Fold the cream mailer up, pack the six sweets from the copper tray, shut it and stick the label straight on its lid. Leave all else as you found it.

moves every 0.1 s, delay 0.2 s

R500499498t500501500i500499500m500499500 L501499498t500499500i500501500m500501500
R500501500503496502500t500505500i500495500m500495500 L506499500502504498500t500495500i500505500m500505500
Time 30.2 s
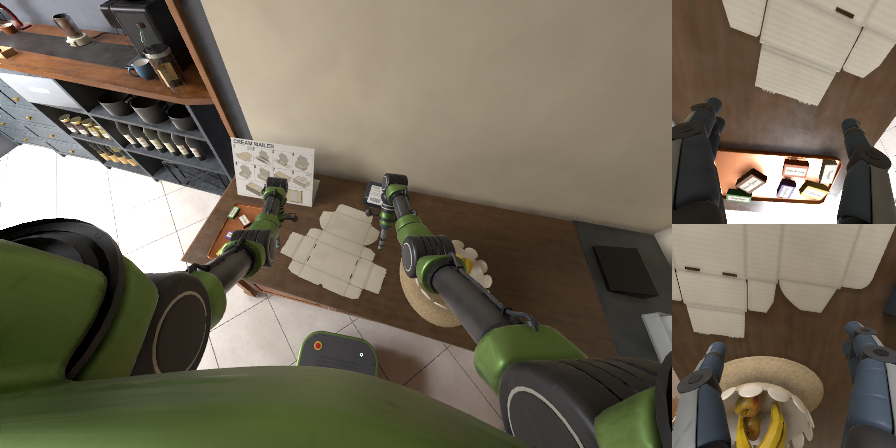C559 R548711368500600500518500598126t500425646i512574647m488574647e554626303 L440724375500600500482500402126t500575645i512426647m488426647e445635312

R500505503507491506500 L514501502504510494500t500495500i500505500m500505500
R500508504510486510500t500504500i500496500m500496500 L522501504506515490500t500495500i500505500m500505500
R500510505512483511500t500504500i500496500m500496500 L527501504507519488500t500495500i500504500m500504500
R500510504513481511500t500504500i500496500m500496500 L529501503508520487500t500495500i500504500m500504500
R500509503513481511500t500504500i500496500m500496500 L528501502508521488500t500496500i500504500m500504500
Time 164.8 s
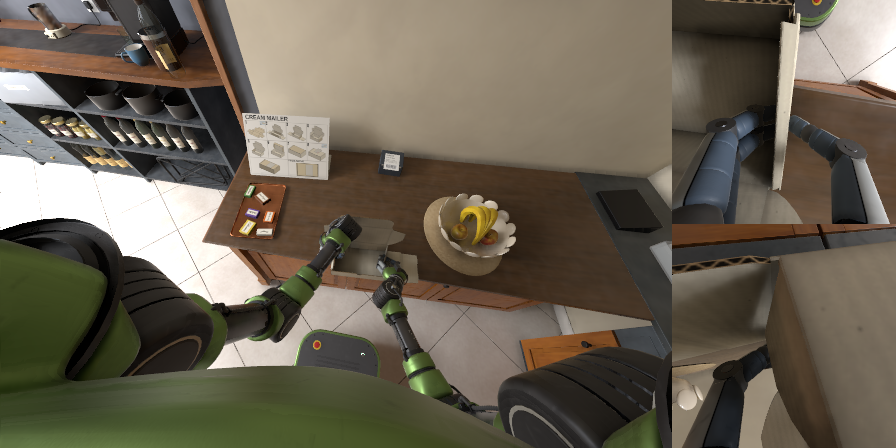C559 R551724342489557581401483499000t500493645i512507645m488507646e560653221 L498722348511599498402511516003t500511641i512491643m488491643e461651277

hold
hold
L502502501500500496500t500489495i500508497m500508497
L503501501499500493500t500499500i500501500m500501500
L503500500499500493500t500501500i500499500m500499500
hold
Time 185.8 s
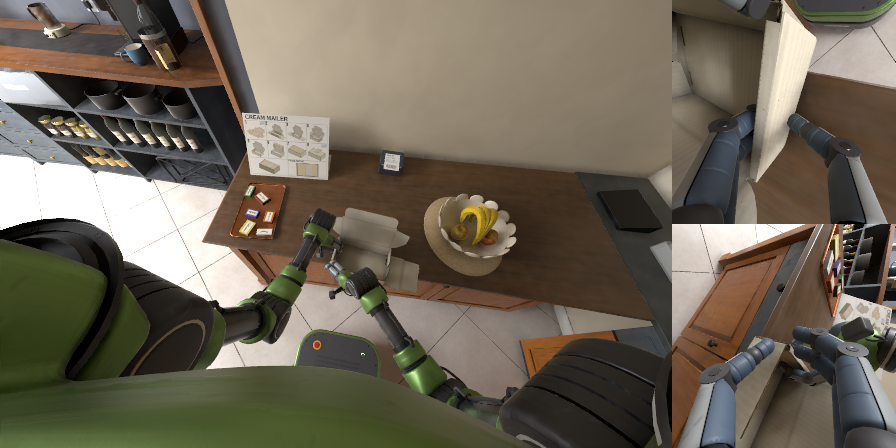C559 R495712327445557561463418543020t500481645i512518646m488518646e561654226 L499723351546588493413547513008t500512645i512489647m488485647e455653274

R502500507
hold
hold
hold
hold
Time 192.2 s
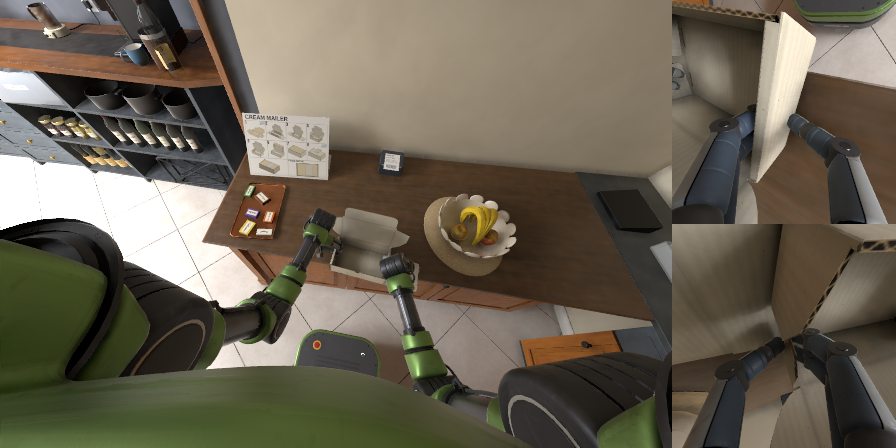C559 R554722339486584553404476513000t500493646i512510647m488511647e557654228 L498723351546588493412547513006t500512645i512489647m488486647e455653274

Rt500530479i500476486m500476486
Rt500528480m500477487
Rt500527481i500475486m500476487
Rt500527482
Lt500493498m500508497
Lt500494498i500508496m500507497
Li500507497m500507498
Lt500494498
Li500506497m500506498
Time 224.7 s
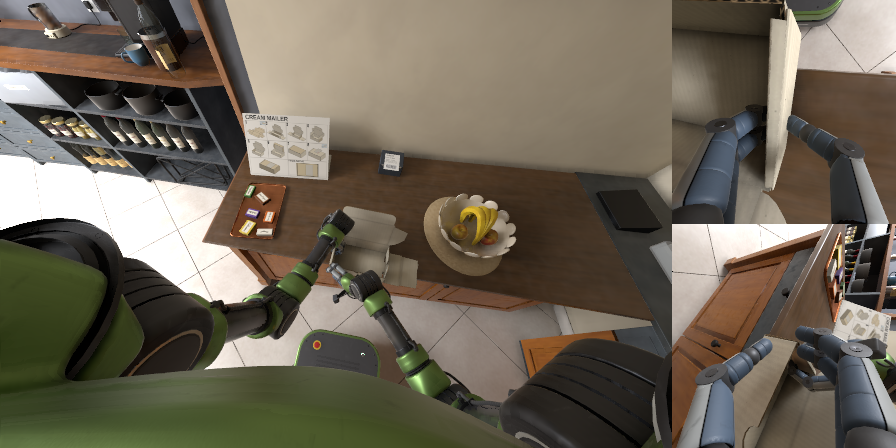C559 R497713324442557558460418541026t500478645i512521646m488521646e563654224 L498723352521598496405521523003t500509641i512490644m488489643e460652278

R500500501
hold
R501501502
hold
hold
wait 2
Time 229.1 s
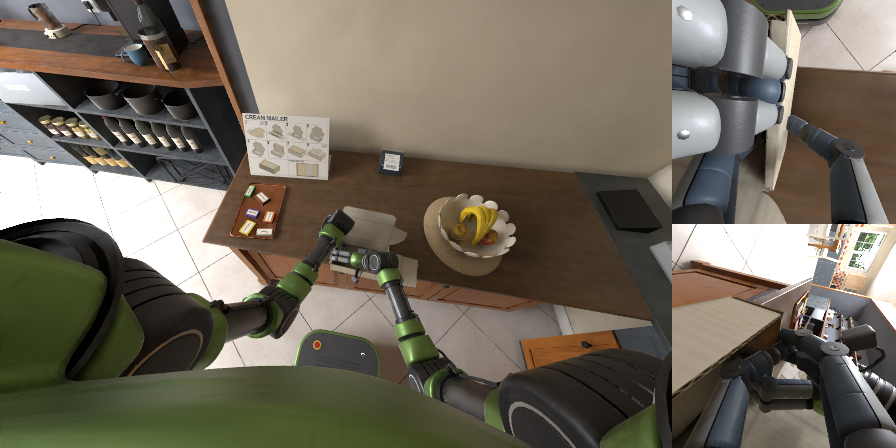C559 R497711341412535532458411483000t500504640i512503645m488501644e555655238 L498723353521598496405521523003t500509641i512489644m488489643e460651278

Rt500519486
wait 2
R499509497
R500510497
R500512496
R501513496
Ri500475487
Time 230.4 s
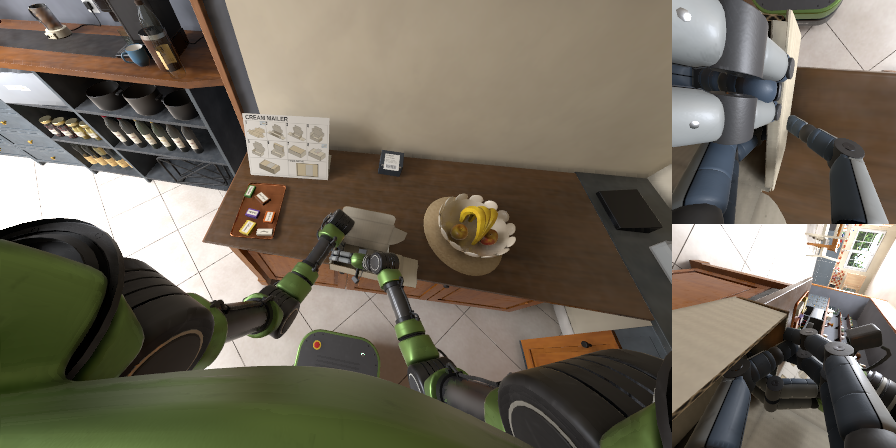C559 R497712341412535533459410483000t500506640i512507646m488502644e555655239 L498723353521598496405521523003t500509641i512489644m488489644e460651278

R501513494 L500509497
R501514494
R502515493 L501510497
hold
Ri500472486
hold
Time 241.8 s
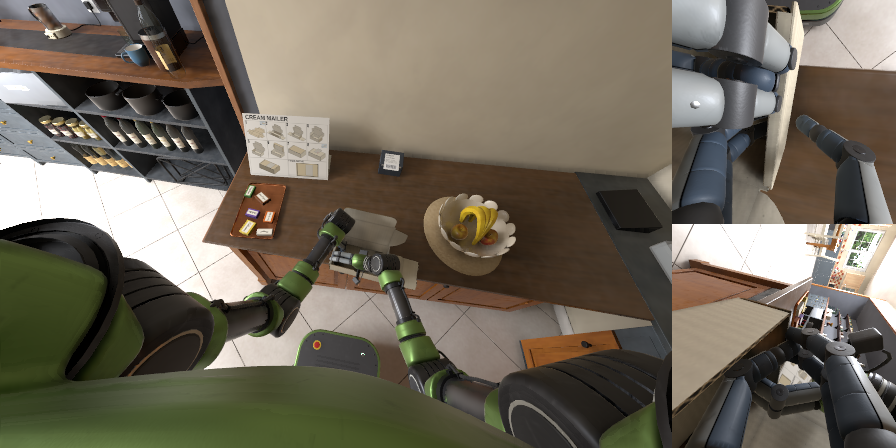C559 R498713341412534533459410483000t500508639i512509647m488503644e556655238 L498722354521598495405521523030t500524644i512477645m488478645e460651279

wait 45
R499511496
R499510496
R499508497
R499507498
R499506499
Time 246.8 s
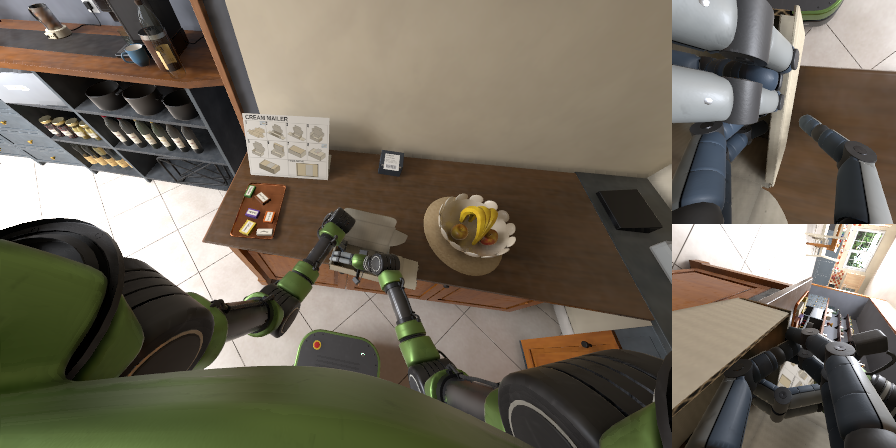C559 R498713340412534533459410483000t500508639i512509647m488503644e556655238 L498721353521598495405521523033t500526645i512475646m488475646e460651279

R499504499
R499503499i500471485
R500502499
R502498497
R505495496m500482490
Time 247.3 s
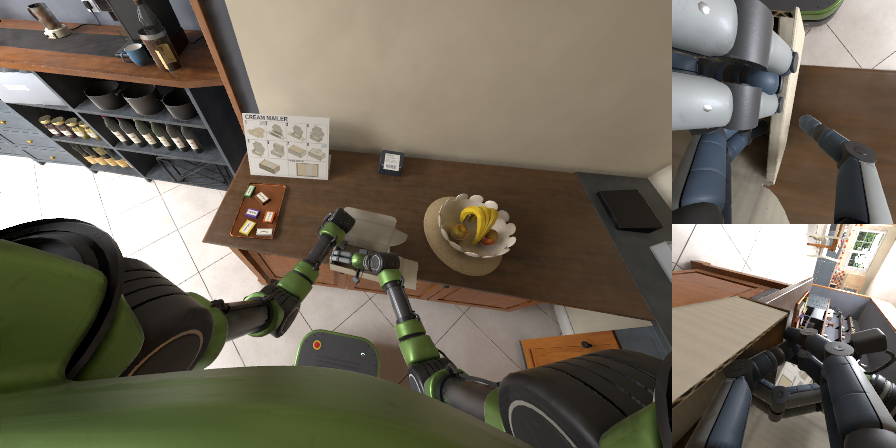C559 R498712341412535532458411484000t500508639i512507647m488502644e556655238 L498721353521598495405521523033t500526645i512475646m488475646e460651278

R505495496
hold
hold
Rt500517487
R500500498t500515489i500479488m500484491
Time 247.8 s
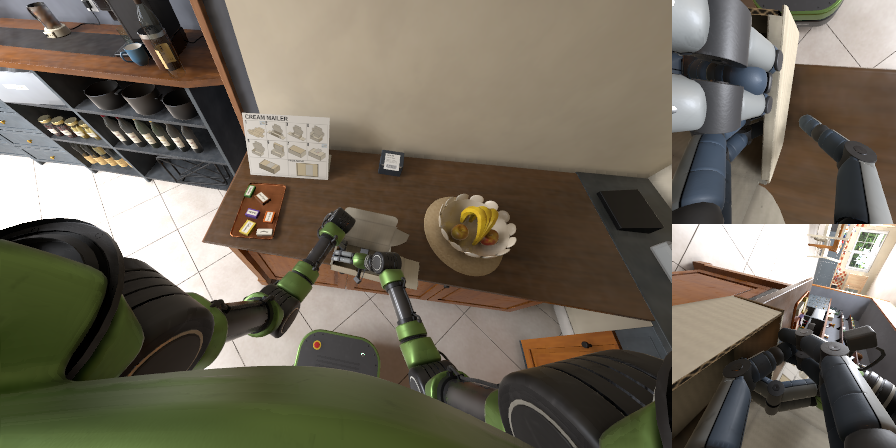C559 R499710339412536532458411484000t500506640i512502646m488501644e556655236 L498721353521598495405521523033t500526645i512475646m488475646e460651277

Rt500512492i500482490m500487493
Rt500509494i500485492m500490495
Rt500506497i500488494m500493497
R499500497t500503499i500491496m500496498
Rt500499501i500494498m500499500
Rt500496503i500497499m500501501
Rt500497502
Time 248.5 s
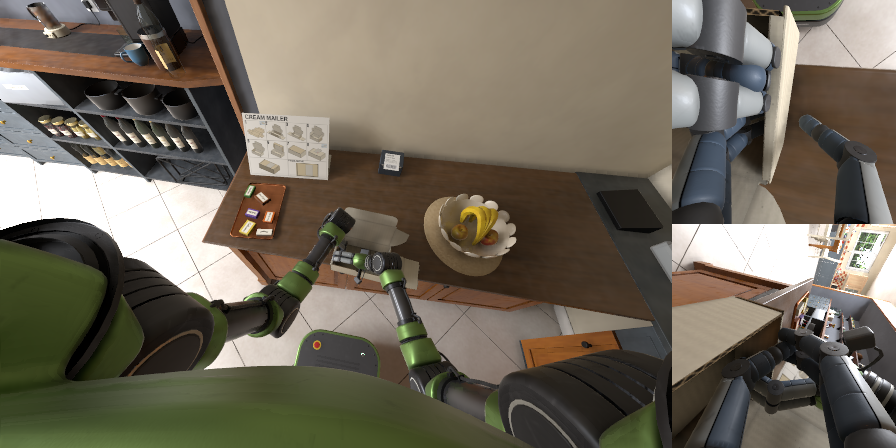C559 R499711339412536532457411484000t500504641i512503646m488502644e556655235 L498722353521598495405521523033t500526645i512475646m488475646e460651277

Ri500496498
hold
hold
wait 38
R515486495499501498500
R531472490497502496500 L500497499
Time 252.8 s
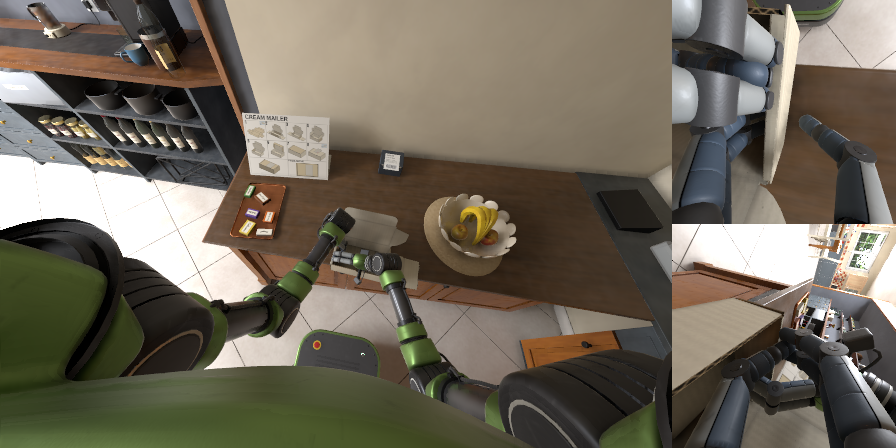C559 R499711339412536532457411484000t500504642i512503647m488503645e556655235 L498722353521598495405521523033t500526645i512475646m488475646e460651278

R546464486494503491500t500493503i500500499m500502501 L500484499
R553465484491504487500 L500469499
R557468484489505484500t500494503i500499499 L500458499
R556472485488506483500t500496502i500497499m500500499 L499456499
R541480489491504487500t500497502i500496499 L499468499
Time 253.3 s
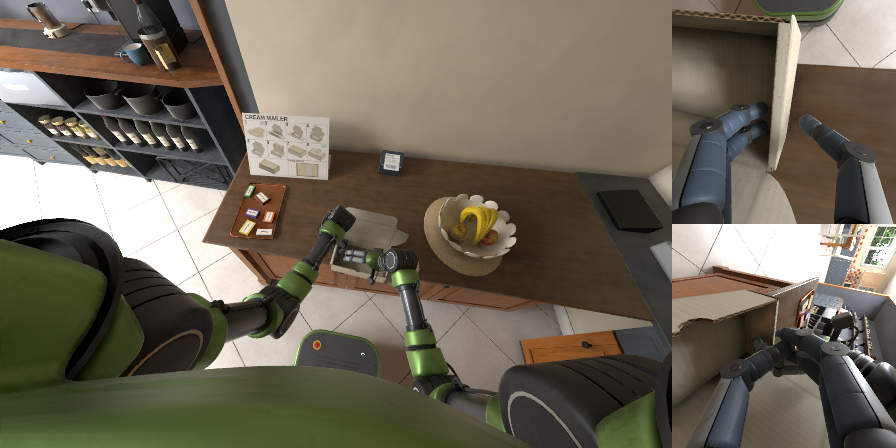C559 R513701335418547532448415491000t500503642i512504647m488503645e556655230 L498716353521598495405521523033t500526645i512475646m488475646e460651277

Ri500496498m500499500 L499482500
R508495497m500499500
R502498499499500499500
Ri500497498m500501500
Rm500500499
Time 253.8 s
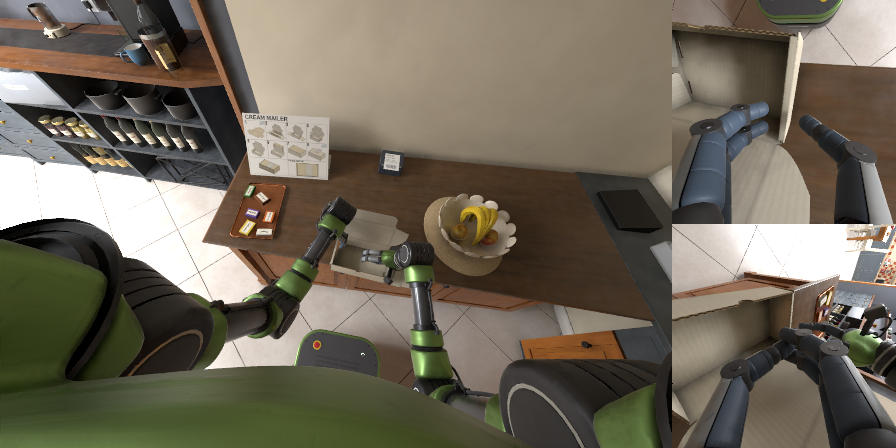C559 R526695332426560530437422501000t500503642i512503647m488502645e556655229 L498706353521598495405521523033t500526645i512475646m488475646e460651277

Ri500496498
Rt500499500i500495497m500498499
Rt500500501i500494497m500497499 L500499499
Rt500501499i500493496m500496498 L500498498
Rt500502499i500492496m500495498
Rt500501500i500493497m500496499
Rt500504498i500491495m500494497
Rt500502499i500493496m500496498 L499500498
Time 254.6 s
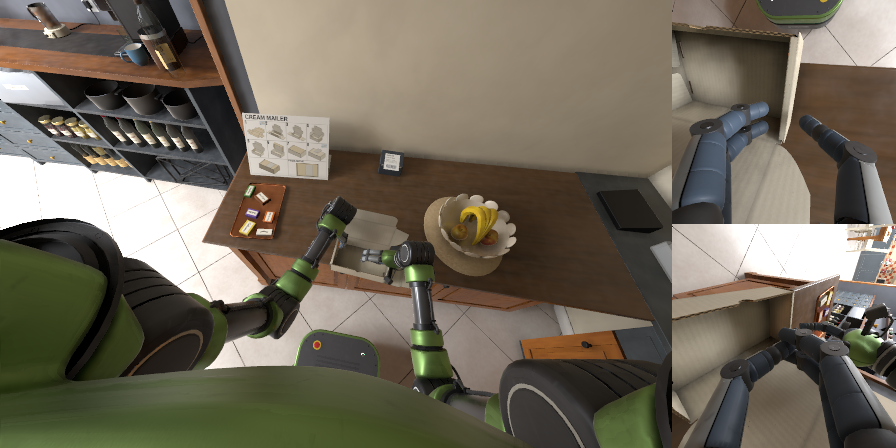C559 R526695332426561530437422502000t500503641i512503646m488502645e556655229 L498706353521598495405521523033t500526645i512475646m488475646e460651277

Rt500501500i500494497m500497498
Rt500503498i500492496m500495497
Rt500504498i500491496
R503500498500501500500 L501498499500500499500t500497500i500503500m500504500
R520502493499503499500t500498500i500497497m500500499 L509491496500500495500i500504500m500505500
R540505488499505497500t500486503i500508499m500510501 L519484494500499489500t500496500
R556506484498507496500t500478504i500516500m500517502 L528485491501499483500t500496500i500504500m500505500
R563507482498508495500t500478506i500516502m500517503 L533491490501499479500i500504500m500505500
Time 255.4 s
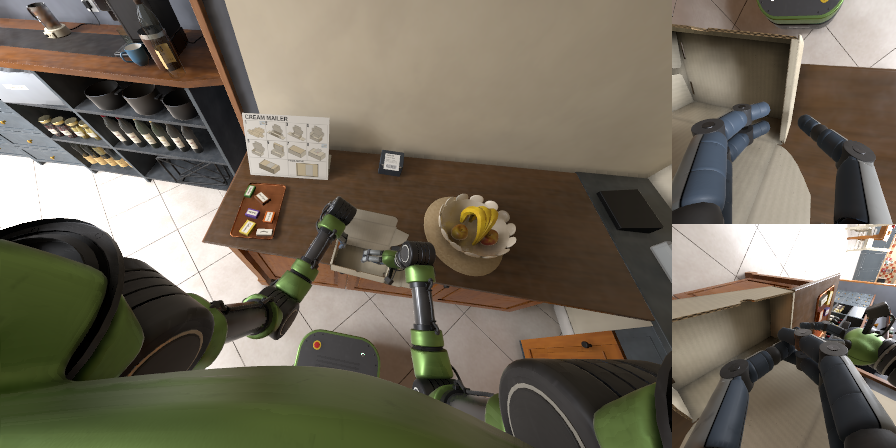C559 R528695331427561531437422503000t500503641i512502646m488501644e556654228 L499706352522597495405522523029t500524645i512477646m488478646e460652276

R564507482498509495500 L537502489501499478500t500496500i500504500m500505500
R563508482498509494500t500494501i500505501 L539512490501499480500i500504500m500505500
R563509481498508494500i500502500 L536529491501499488500t500496500i500504500m500505500
R563511480498507495500 L531544492502499497500t500496500i500504500m500505500
R560520476499505500500 L522552495i500504500m500505500
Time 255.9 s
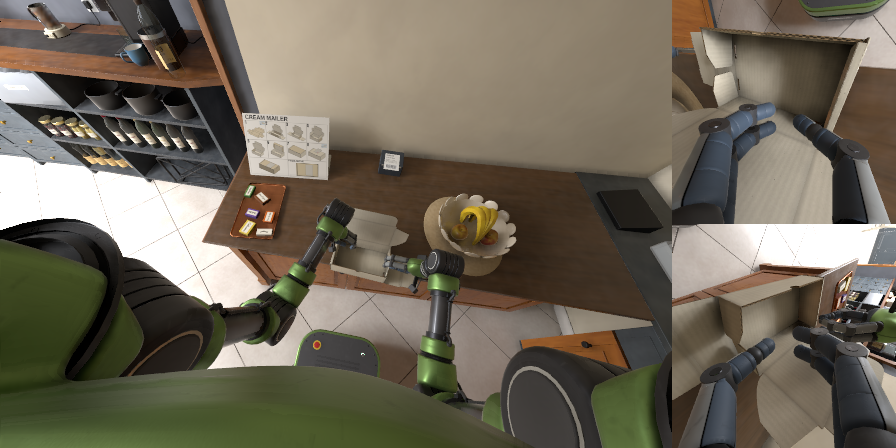C559 R552698325434565537433426511020t500481646i512518647m488518647e552654224 L512703349546589497413545522017t500518645i512483646m488485647e458653273

R556529472500503504500 L512552497t500496500i500504500m500505500
R551537468501501508500 L504543499i500504501m500505500
R547541466501500509500 L500533499t500496501i500504501m500505500
R543543465501499510500 L499519499t500496501i500505500
R539541467501499510500 L499510498t500497501i500506500
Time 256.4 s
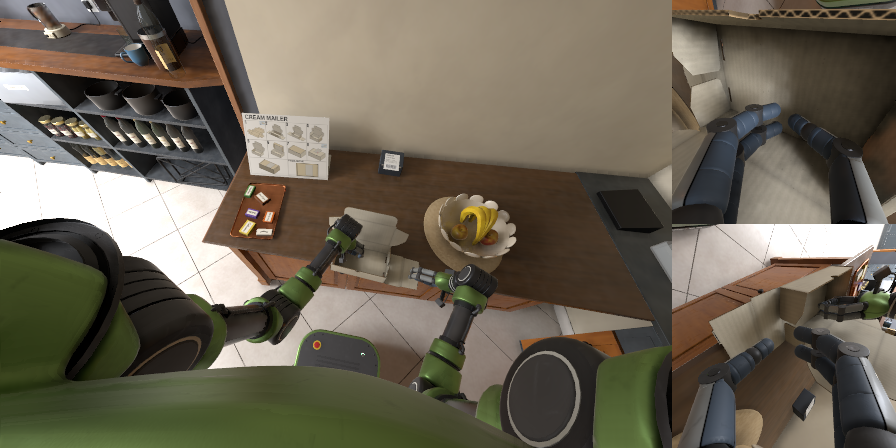C559 R577708315434564540436425516022t500480645i512519647m488519647e549654228 L521723347548588498414547522004t500512645i512489647m488493647e460652275

R528530477501499507500 Li500503500
R516517487 Lt500498499i500506497m500508497
R506506495 Lt500488493i500515492m500516492
Lt500479486i500523487m500524487
Lt500478485i500524487m500523486
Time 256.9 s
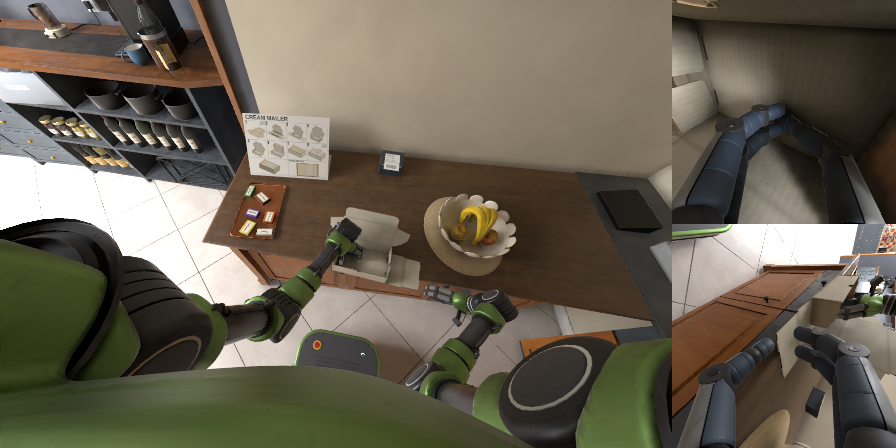C559 R589721305427555540445418514022t500480645i512519647m488519647e553655235 L521726348548588499415547522000t500502642i512493647m488496647e461652275

hold
Lt500483488
hold
R498498501
hold
hold
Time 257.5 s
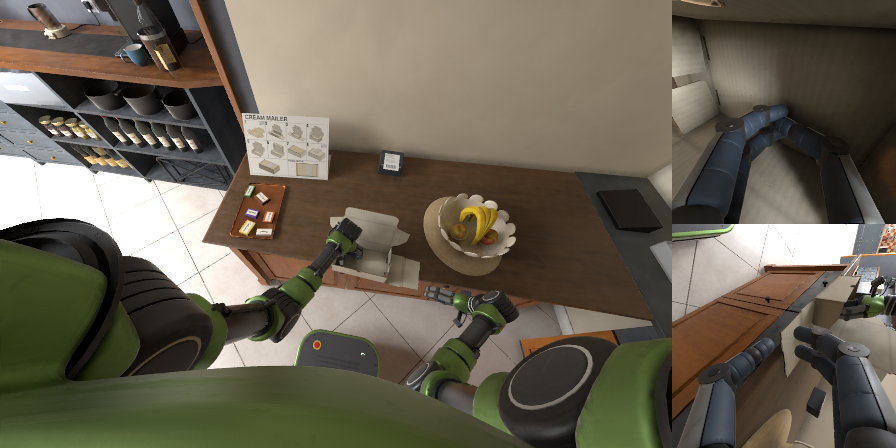C559 R589721305427556540445418514022t500480645i512519647m488519647e553655235 L522726348549587499415548522000t500497639i512496645m488500644e461652276

hold
R491516511
R483530521
R476529523
R474516517
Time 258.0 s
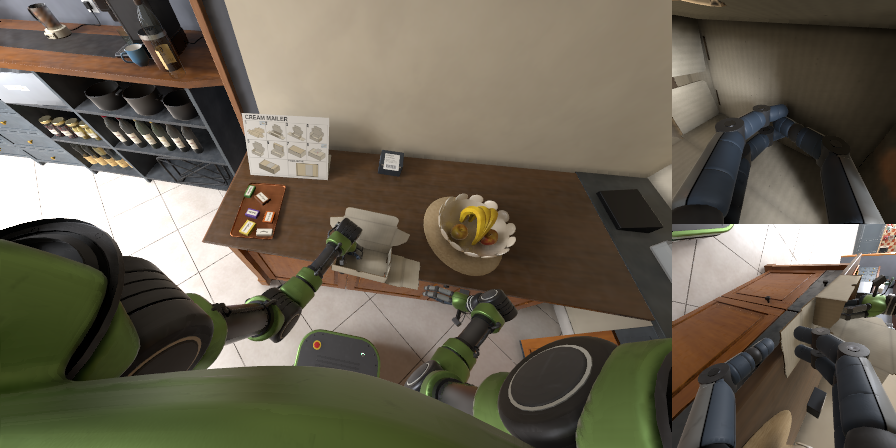C559 R587724308427556540445418514022t500480645i512519647m488519647e554655236 L522726348549587499415548522000t500497639i512496645m488500644e461652276

R474503511
R474495508 Lm500519489
R481484508
R488474510
R497471518
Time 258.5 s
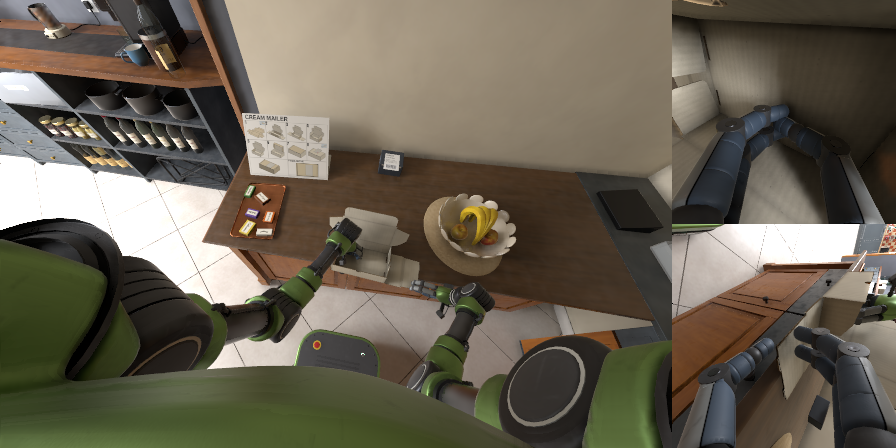C559 R578727314428556540445418514022t500480645i512519647m488519647e553655233 L522726348549587499415548522000t500497639i512496645m488500644e461652276

R501474527
R504480535
R505485537
R504490527
hold
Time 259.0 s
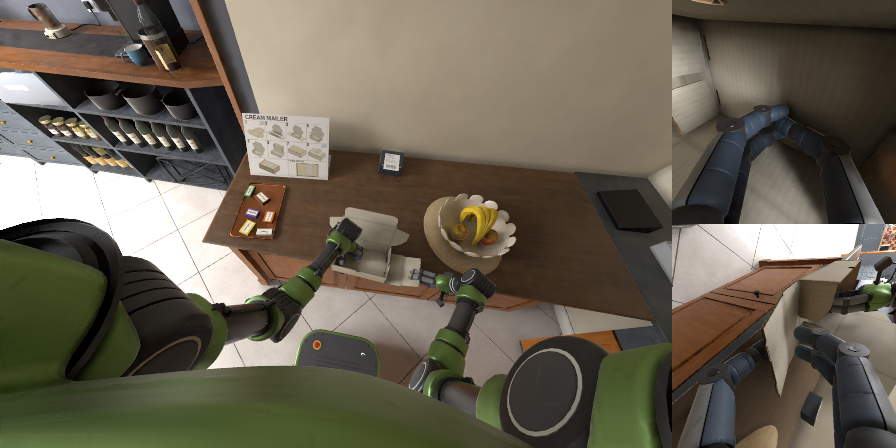C559 R578718324428556540444418514022t500479645i512519647m488519647e557655238 L521726348548587499415548522000t500497639i512497644m488500644e461652276

Rt500501500
R499498501
hold
hold
R503502499t500501500i500495500m500495500
R506504499
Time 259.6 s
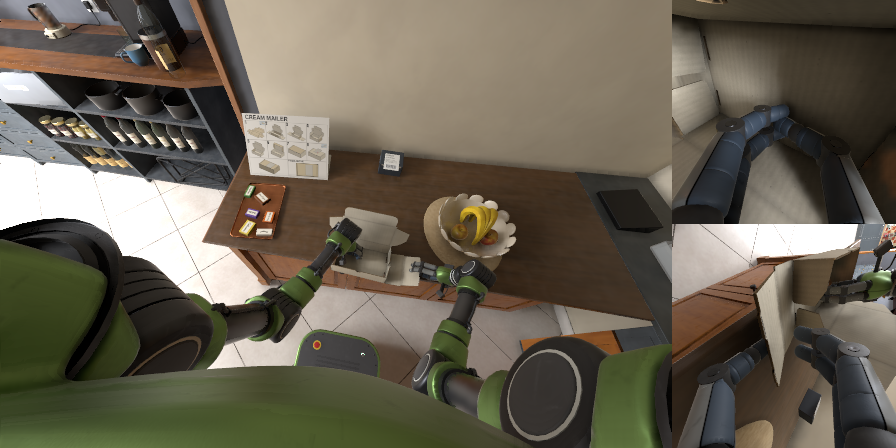C559 R579717328427556540445418514023t500479646i512519647m488519647e558655240 L521726348548587499415548522000t500497639i512497644m488500644e461652276

Ri500495500m500494500
R503501499500500499500i500495500m500494500
R499497499498500492500i500495500m500494500
R496494499496500485500i500495500m500494500
R494491500494500479500i500494500m500494500
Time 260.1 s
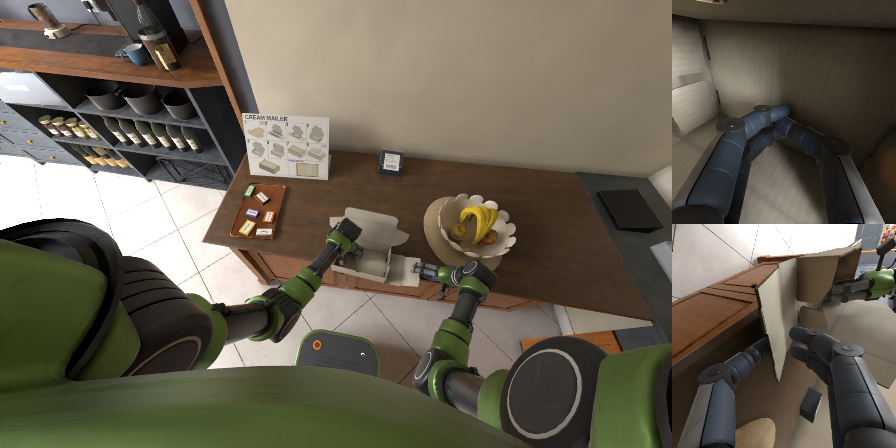C559 R580718328428556540444418514016t500479646i512513647m488512647e559655241 L521726348548587499415548522000t500497639i512497644m488500644e461652275

R493490500494500476500i500494500m500495500
R493490501494500475500t500504499i500498499m500497499
R492490501494500475500t500514495i500492496m500492496
R491491501494500476500t500525488i500485491m500484490
R490491502494500476500t500529483i500480488m500480487
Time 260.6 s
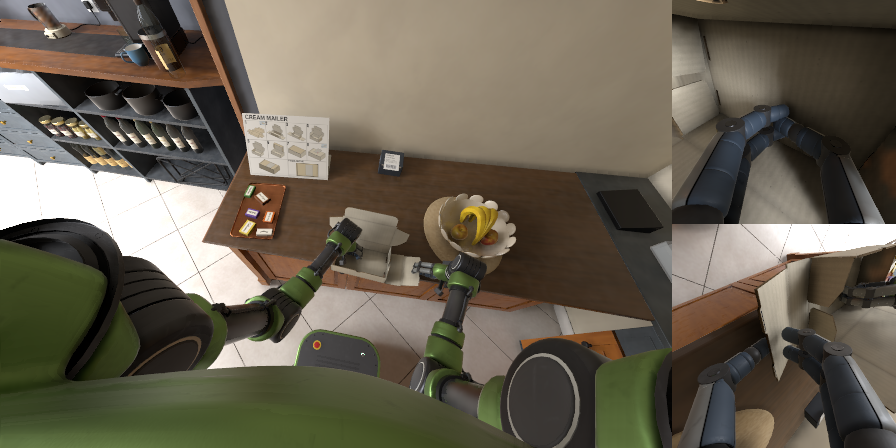C559 R579715328447578535423439520007t500480646i512506646m488504646e555655235 L522726348549587499415548522000t500497639i512497644m488500644e461652276

R489491502494500476500t500525486
R487491502494500475500t500525486i500480489m500480489
R486491502494500475500 Li500521489
R483493503494500475500
R477497505493500476500
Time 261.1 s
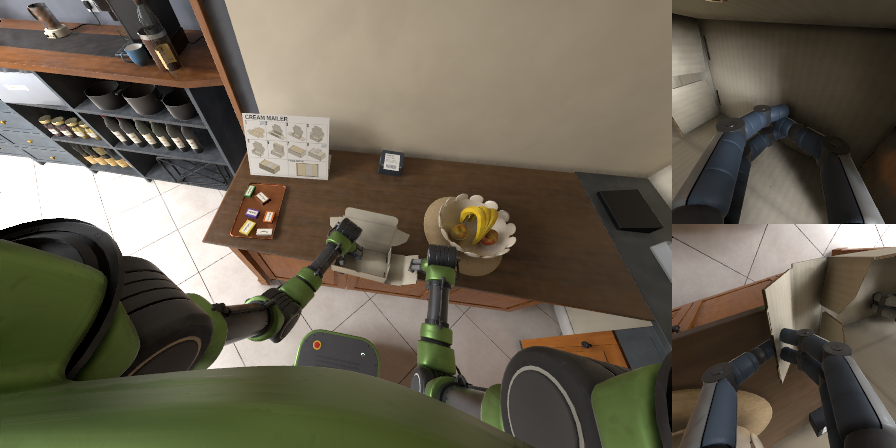C559 R576712328476593528408469524000t500487643i512503644m488501644e555655233 L522726348549587499415548522000t500497639i512497644m488500644e461652276

R471502507494500477500
R468509508495500481500
R470514508496500485500
R478512506
Rt500523488m500479487
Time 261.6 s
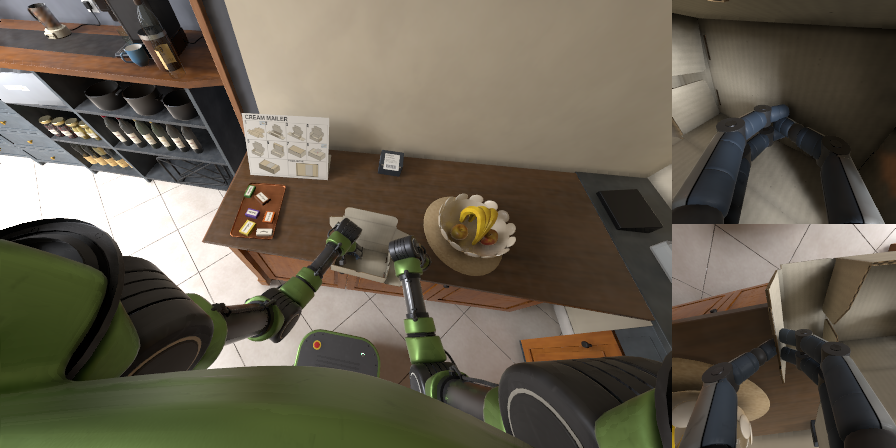C559 R567713331507598520403501525000t500488642i512502644m488502645e555655239 L521726348548587499415548522000t500497639i512497644m488500644e461652276

hold
R498499501t500521489m500477485
R495487501501500503500
R490474503501500505500
R482467505502500507500
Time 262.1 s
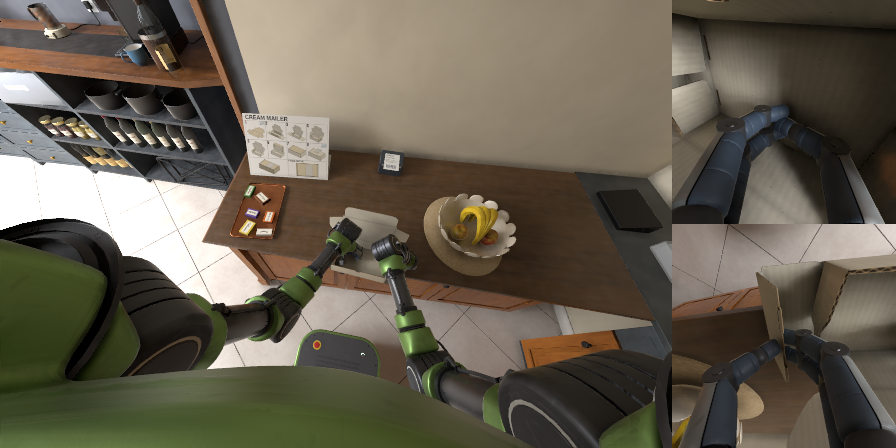C559 R563715332512598518403507525000t500489641i512502645m488503646e555655242 L521726348548587499415548522000t500497639i512497644m488500644e461652276

R474467507502500508500
R468473509503500509500
R465480509502500509500t500520491i500481488m500475484
R473488507502500508500
L498504498
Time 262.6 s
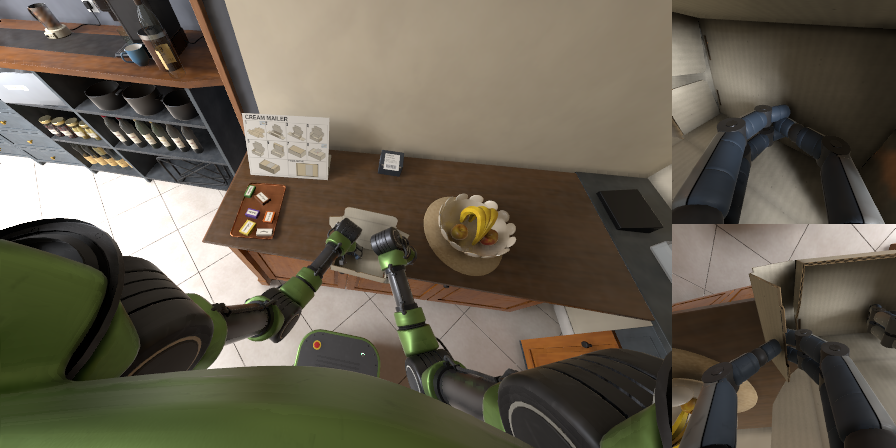C559 R555704334504598521403499525000t500489641i512502645m488504646e554655244 L521726348548588499415547522000t500497639i512498644m488500644e461652276

R492500502i500480487m500473482
hold
hold
hold
Rt500519492i500479486m500472481
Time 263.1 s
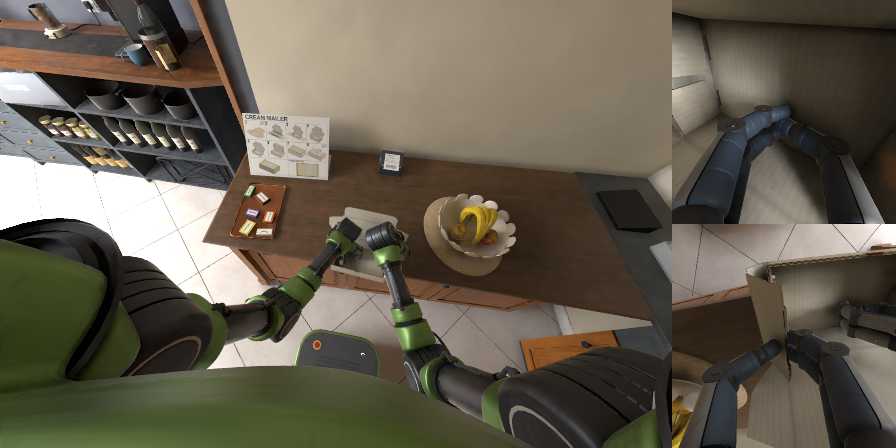C559 R550701336500598522403495525000t500489641i512502645m488505647e554654245 L521726348548587499415548522000t500497639i512498644m488500644e461652276

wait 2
R500504500
R509504497
R520505494
R529508491t500518493m500471480
R534510491
R536513490
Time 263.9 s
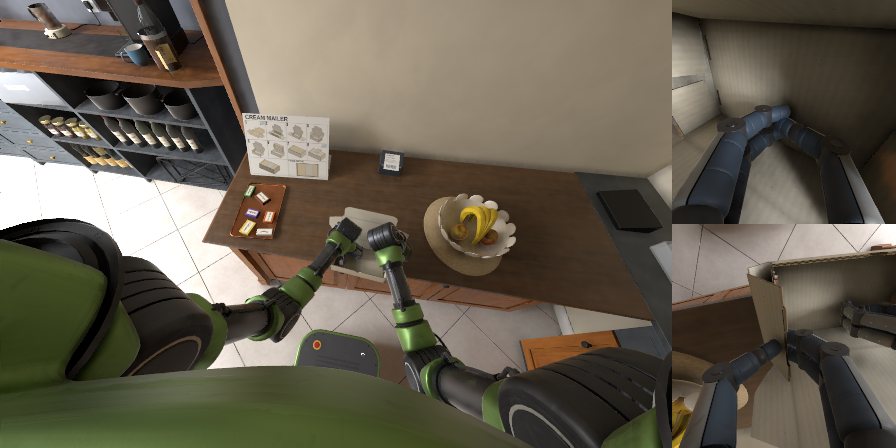C559 R553701335500598522403494525000t500489641i512502645m488504646e555655243 L522726348548587499415548522000t500497639i512498644m488500644e461652276

R534513490
R524510493
R513506496t500520491m500475482
R505502498
hold
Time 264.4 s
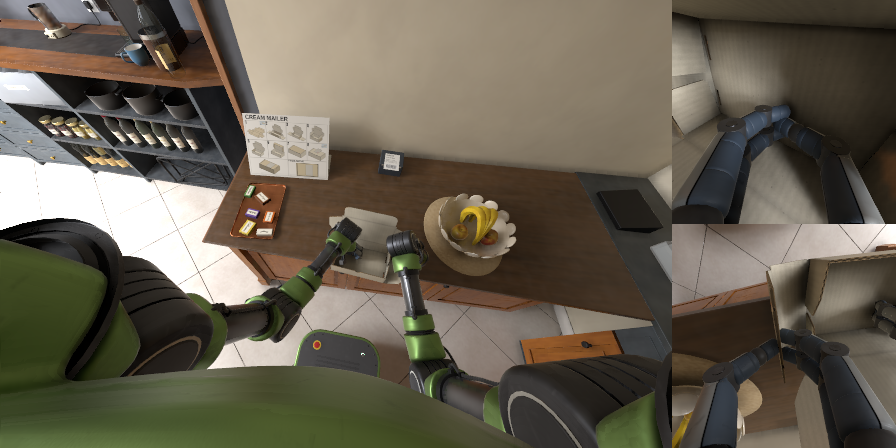C559 R565706331498598522403492525000t500488643i512501644m488501645e556655238 L521726348548587499415548522000t500497639i512498644m488500644e461652276

hold
hold
hold
hold
R500500499
R501500499
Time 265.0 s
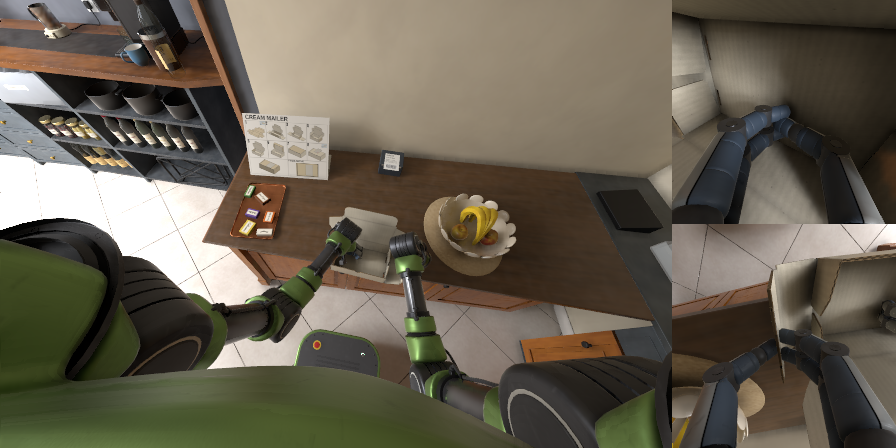C559 R566706331498598522403492525000t500487643i512501644m488501644e556655237 L521726348548587499415548522000t500497639i512498644m488500644e461652276

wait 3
Rt500516493i500485491m500482488
Rt500506498i500495497m500493497
Rt500499500i500501500m500501500
Rt500498500i500502500m500502500
hold
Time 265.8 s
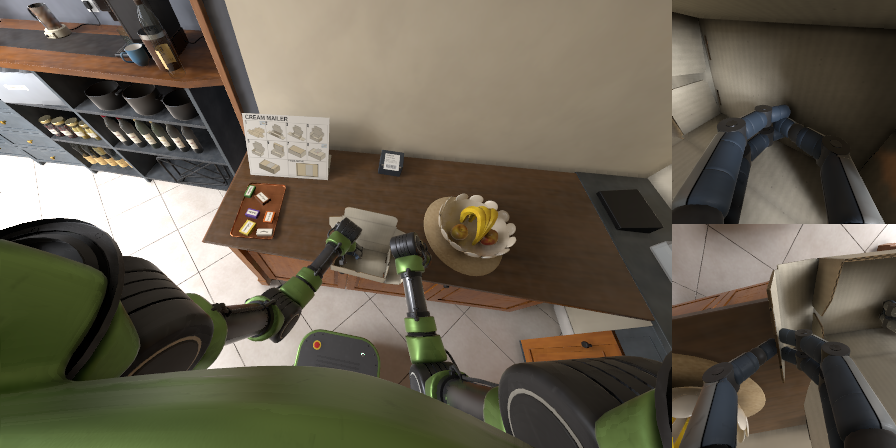C559 R567706331498598522403492525000t500486643i512503645m488502645e556655237 L521726348548587499415548522000t500497639i512498644m488500644e461652276

hold
R500497500500500501500
R502483502499500507500
R505469504499499515500
R510467504499499521500
R513475501499498524500
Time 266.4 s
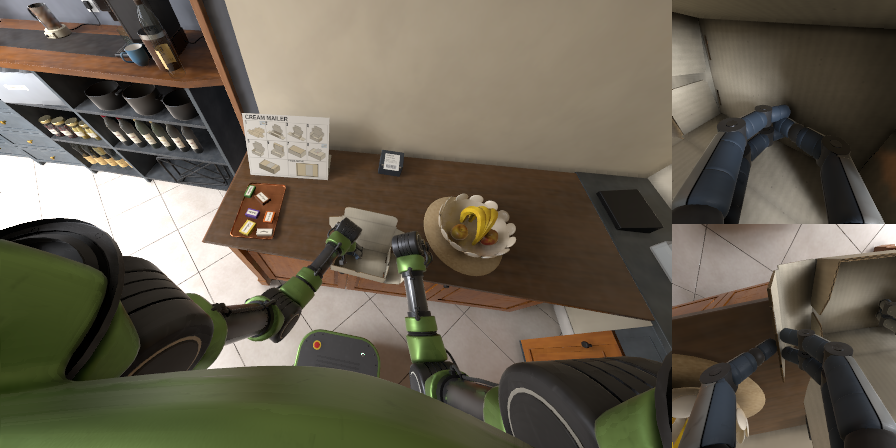C559 R567703331492597521404487525002t500485643i512504645m488504645e556655238 L522726348548587499415548522000t500497639i512498644m488500644e461652276

R516487497498497525500t500500501i500507501m500508501
R517495494498496525500i500509501m500509501
R518500494499496525500t500501502i500508502
R518503494500497525500m500505501
R516509494501497525500t500500501
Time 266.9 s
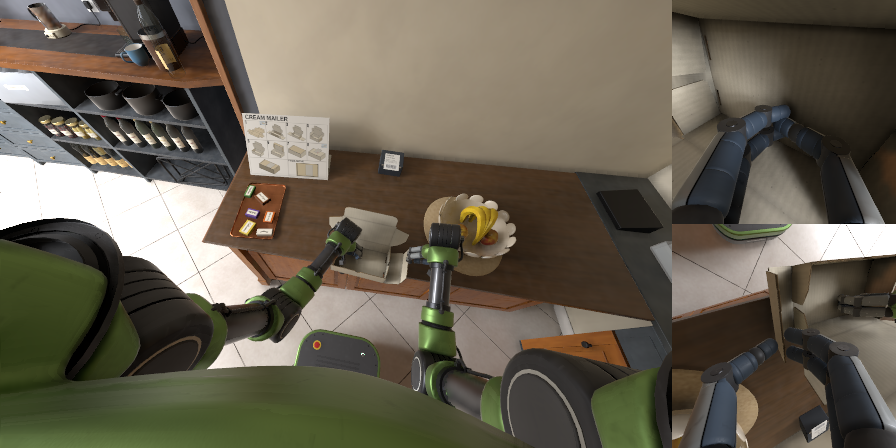C559 R572697331459589518413456522009t500485645i512511646m488511646e557655243 L521726348548587499415548522000t500497639i512498644m488500644e461652276

R513514495502498525500i500501500
R508521496503498525500i500501500
R504527497505499524500
R501531498506500524500
R499534498506500524500
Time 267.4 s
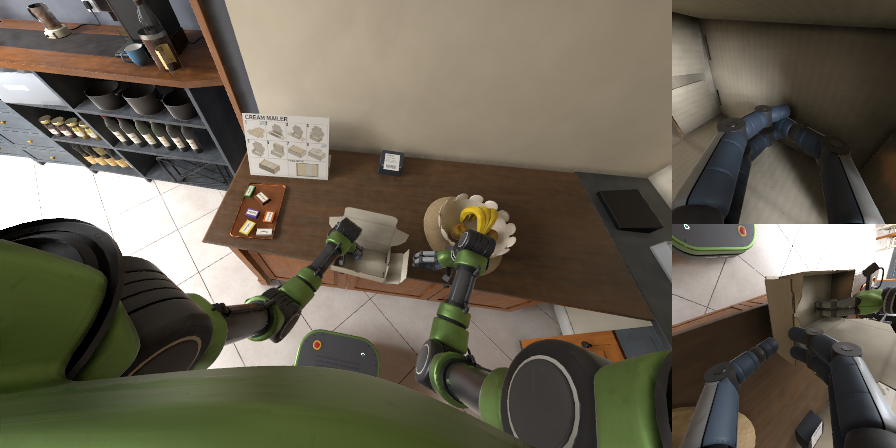C559 R576701329432572518431430518011t500485645i512513647m488514646e561654246 L521726348548587499415548522000t500497639i512498644m488500644e461652276

R493542500506500521500
R487546502505500518500
R479537504
R475520505502501506500
R472502505
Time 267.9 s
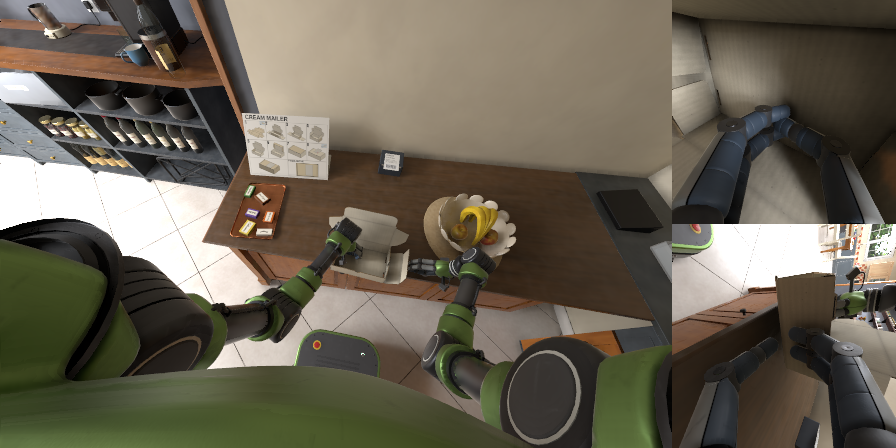C559 R574717329414546522455411512011t500485645i512514647m488514646e565653250 L521726348548588499415547522000t500497639i512498644m488500644e461652276

R472492505
R473486505
R476483506i500501500
R483487504
Rm500501501
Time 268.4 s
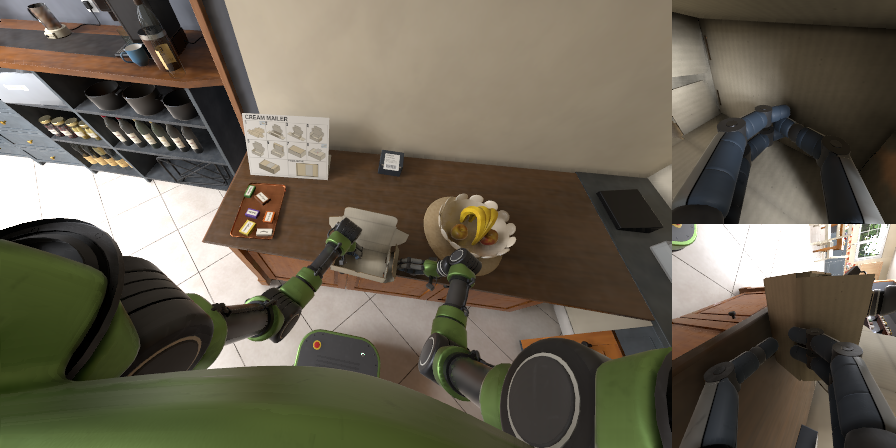C559 R563716332413543523458410511011t500485645i512513646m488513646e563654249 L521726348548588499415547522000t500497639i512498644m488500644e461652276

R496496501500500500500i500502501m500502501
hold
hold
Rm500502501
hold
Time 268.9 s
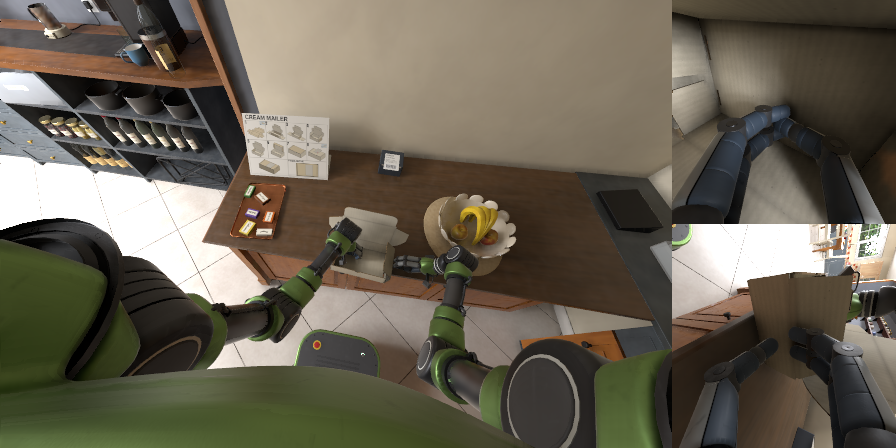C559 R561714332413543523458410511011t500485645i512514646m488513646e562654248 L521726348548588499415547522000t500497639i512498644m488500644e461652276

hold
R498500500
hold
Rm500502500
Ri500501500
hold
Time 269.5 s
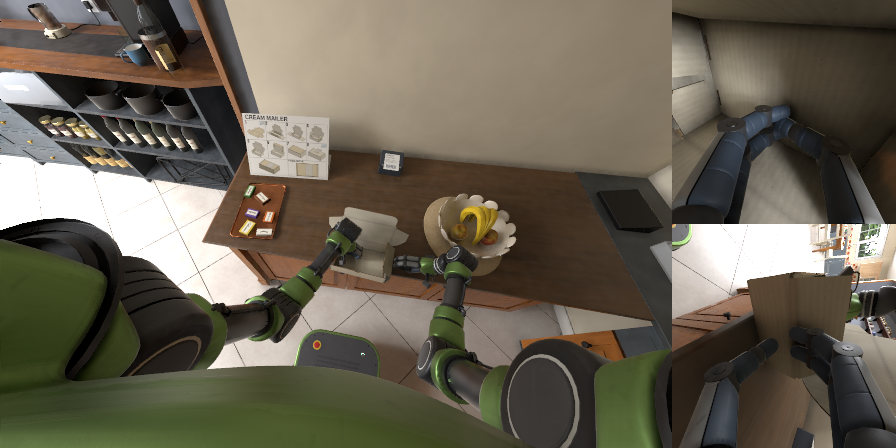C559 R561714332413543523458410511012t500485645i512514647m488514647e562654248 L521726348548588499415547522000t500497639i512498644m488500644e461652276

hold
R493494501499500497500t500492500i500510500m500510500
R487489503499500494500i500511500m500512500
R483486504498500490500i500512500m500512500
R483488504497500487500m500504500
R485491504496500485500m500498500
R486495503495500483500i500501501
